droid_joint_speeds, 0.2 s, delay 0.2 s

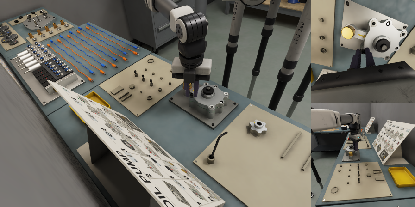R joints 44 94 -89 124 -85 88 -142, 617 129 65, 0 0 -100, -68 73 0, 15. Torso joints 572. Base. Camera 923 521 527, -28 -65 -71, -85 51 -13

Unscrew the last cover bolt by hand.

[-0.01, 0.09, -0.05, -0.01, 0.04, -0.08, 2.04, 0.86, 0.000, 0.000, 0.000, 0.00]
